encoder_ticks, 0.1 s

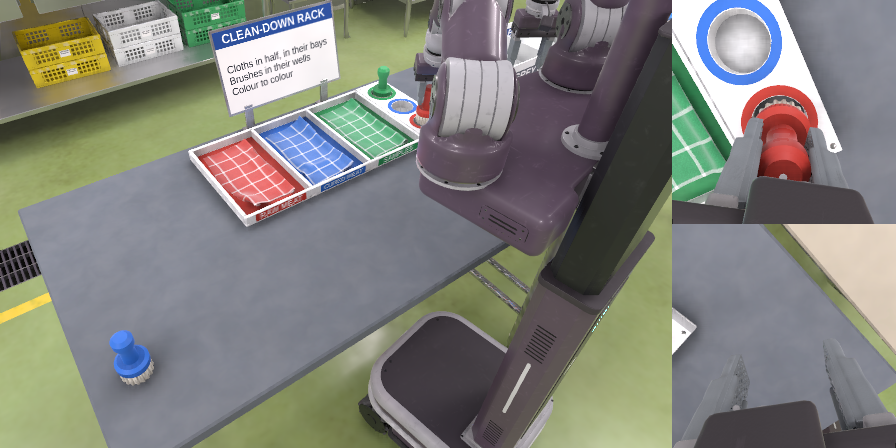R joints 47 7 33 121 -1 19 -3, 245 -387 193, 0 0 -100, -69 -73 0, 62. L joints -51 61 7 74 -3 26 9, 403 -229 94, 14 -14 -98, -70 -71 0, 34. Torso joints 780. Base. Camera -235 752 758, 50 -51 -70, -71 -71 1
2578,2123,2424,3426,2042,2265,2017,62,1465,2747,2126,2887,2012,2348,2152,34,780,0,0,2048

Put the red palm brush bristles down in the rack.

2579,2123,2424,3426,2042,2265,2017,62,1465,2758,2128,2880,2011,2340,2152,29,780,0,0,2048
